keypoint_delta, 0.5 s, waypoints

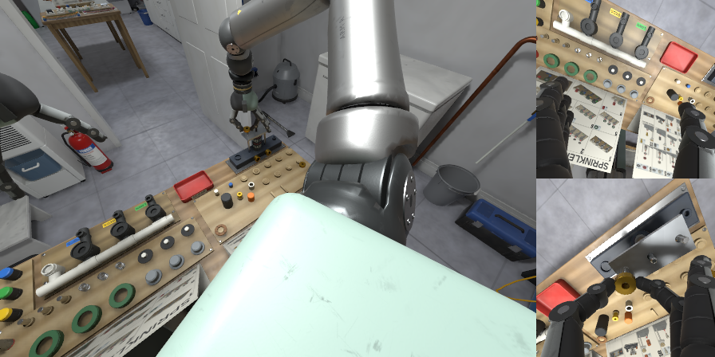R -80 462 607, -1 100 0, 99 1 12, 21, tips 0 -20 145, 23 84 143, 0 18 146, -23 82 144. L -387 258 250, 0 100 0, 54 0 84, 126, tips 0 76 145, 23 -74 147, 0 -74 147, -23 -74 147. Camera 622, 0 79 62, 100 0 0

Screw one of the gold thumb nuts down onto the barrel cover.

R500504501516500503487499499t500509497i500504496m500485494r500500500 L500501500
